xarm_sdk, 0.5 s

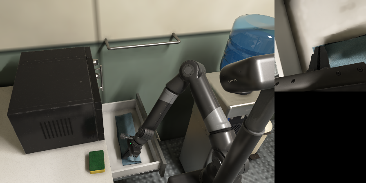R 382 371 674, 3 50 -87, 100 -6 0, 4. Camera -358 540 1824, 73 -22 -65, -25 -97 4
arm.set_servo_cartesian([382.3, 371.0, 673.8, 179.9, -29.9, 86.9])
arm.set_gripper_position(31)

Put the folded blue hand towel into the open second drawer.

arm.set_servo_cartesian([380.6, 370.9, 669.1, 179.9, -29.9, 87.8])
arm.set_gripper_position(201)
